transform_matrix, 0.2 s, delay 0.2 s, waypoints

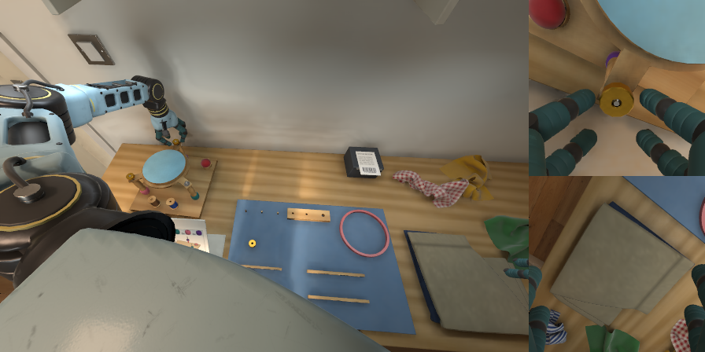R 378 -439 283, 0 0 -100, 50 87 0, 112, tips 19 -66 131, 19 66 131, -19 66 131, -19 -66 131. L 427 604 140, 5 6 -100, -75 66 0, 33, tips 19 25 131, 19 -24 131, -19 -24 131, -19 24 131. Base. Head 29 57. Camera 114 34 718, 47 26 -84, 48 -88 0
right matrix: -0.868 0.497 0.003 0.378 0.497 0.868 0.003 -0.439 -0.002 0.004 -1.000 0.283; gripper: 0.112; thumb: 0.019 -0.066 0.131; index: 0.019 0.066 0.131; middle: -0.019 0.066 0.131; ring: -0.019 -0.066 0.131
left matrix: -0.660 -0.750 0.047 0.427 -0.748 0.661 0.059 0.604 -0.075 0.004 -0.997 0.140; gripper: 0.033; thumb: 0.019 0.025 0.131; index: 0.019 -0.024 0.131; middle: -0.019 -0.024 0.131; ring: -0.019 0.024 0.131
base: 0.000 0.000 0.000
head: 0.500 1.000

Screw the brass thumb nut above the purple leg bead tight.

right matrix: -0.869 0.495 0.003 0.378 0.495 0.869 0.005 -0.440 0.000 0.006 -1.000 0.282
left matrix: -0.585 -0.810 0.040 0.425 -0.808 0.586 0.063 0.604 -0.074 0.005 -0.997 0.140; gripper: 0.034; index: 0.019 -0.025 0.131; middle: -0.019 -0.023 0.130
head: 0.499 0.998
